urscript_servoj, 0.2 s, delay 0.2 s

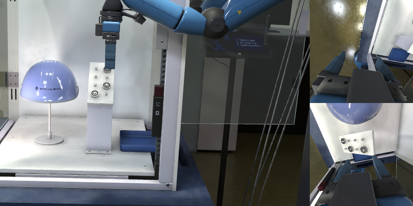R joints -2 46 67 -5 -111 -1, 683 -215 393, 5 -8 -100, 2 -100 8, 67. L joints 0 49 65 0 -114 0, 683 215 409, 0 0 -100, 0 -100 0, 94. Torso joints 830. Camera 678 1667 638, -9 -97 -23, -100 8 6
servoj([-0.0324, 0.8013, 1.1723, -0.0916, -1.9288, -0.0200]) # right
rq_move(73) # right
servoj([0.0000, 0.8504, 1.1323, -0.0001, -1.9833, 0.0001]) # left
rq_move(0) # left
set_torso([0.830])

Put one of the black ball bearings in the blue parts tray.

servoj([-0.1293, 0.6959, 1.2482, -0.3511, -1.7840, -0.0397]) # right
rq_move(143) # right
servoj([-0.0001, 0.8486, 1.1374, -0.0001, -1.9864, 0.0002]) # left
